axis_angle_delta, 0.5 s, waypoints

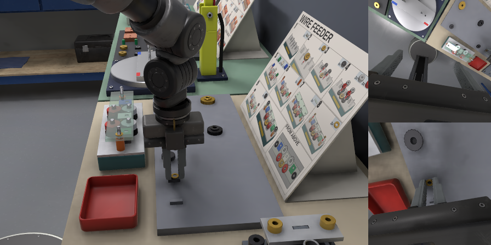R 424 -482 40, 0 0 -100, 96 -27 0, 14. L 457 -10 447, 0 0 -100, 0 -100 0, 110. Camera 196 -1110 504, 33 82 -47, 93 -38 -2

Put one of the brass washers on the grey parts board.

right position: 0.0 0.1 -0.5; gripper: 1.2
left position: 0.0 0.0 0.0
